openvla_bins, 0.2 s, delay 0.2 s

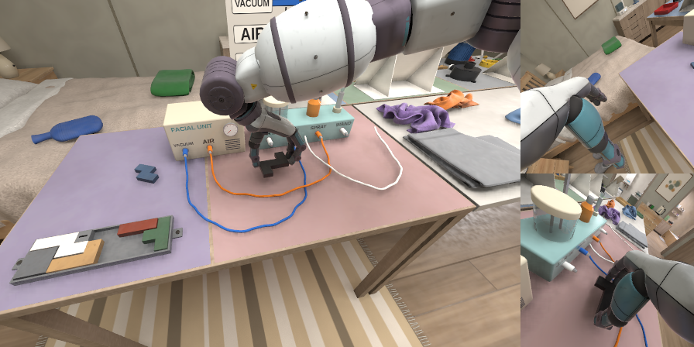R 38 -42 584, 1 72 69, 97 -19 18, 78, tips 22 8 154, 30 106 155, 6 106 155. L -702 -7 369, 0 72 70, 20 68 -70, 119, tips 21 14 152, 30 -128 154, 6 -130 155. Camera 1231, 0 -73 -69

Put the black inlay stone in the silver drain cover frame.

108 137 116 128 112 113 135 128 128 128 128 128 128 128 128 128 128 128 128 128 128 128 254 128 128 128 128 128 128 128 128 128
